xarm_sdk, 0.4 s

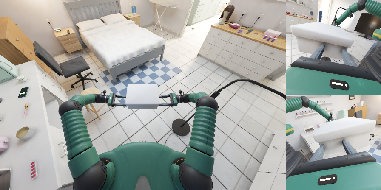R 542 -141 890, 0 98 -18, 100 0 0, 69. L 542 143 890, 0 -98 -18, -100 0 0, 68. Base. Head 0 54. Camera 109 -1 1590, 58 0 -82, 0 -100 0
right.set_servo_cartesian([542.3, -140.8, 889.7, -179.1, -79.8, 89.2])
right.set_gripper_position(531)
left.set_servo_cartesian([542.0, 143.1, 890.0, 179.7, -79.7, -89.8])
left.set_gripper_position(525)
base.move(0.0, 0.0, 0.0)
head.move(-0.1, 54.4)

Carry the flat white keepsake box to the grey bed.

right.set_servo_cartesian([540.8, -129.9, 890.9, -179.8, -80.0, 90.9])
left.set_servo_cartesian([540.9, 133.5, 891.1, 180.1, -79.9, -90.9])
base.move(2.9, 4.6, 2.6)
head.move(0.0, 54.4)
